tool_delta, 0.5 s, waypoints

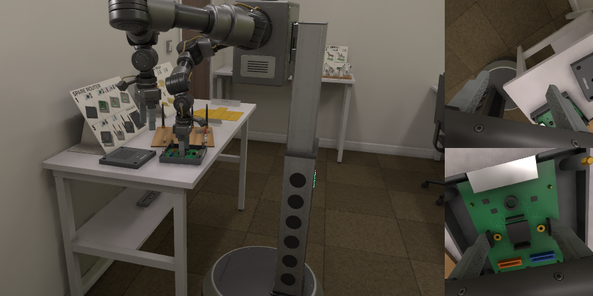R -147 566 1524, 0 100 0, -12 0 -99, 83. L -238 358 1220, -1 100 0, -48 0 88, 80. Base. Camera 596, 1 34 94, 100 -2 0

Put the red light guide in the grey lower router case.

R500499500501500499513 L500500500 B500500500
